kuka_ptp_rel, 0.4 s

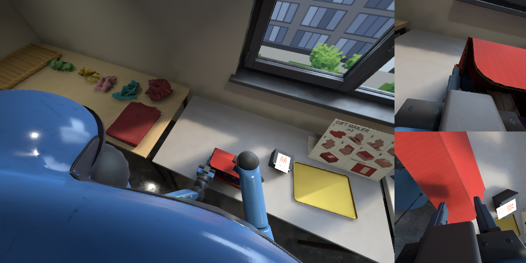R joints -31 -4 116 -10 -99 -48, 418 -57 1005, 28 -3 -96, 93 -23 28, 52. L joints -43 -16 74 -107 -47 125, 434 97 898, 98 4 -18, 4 -100 2, 7. Torso joints 834. Base. Camera 92 30 1746, 48 23 -85, 43 -90 0

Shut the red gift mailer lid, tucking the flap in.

R: PTP_REL {A1 -0.25, A2 4.67, A3 -6.03, A4 3.81, A5 -2.78, A6 -8.04}
L: GRIP(4.2)
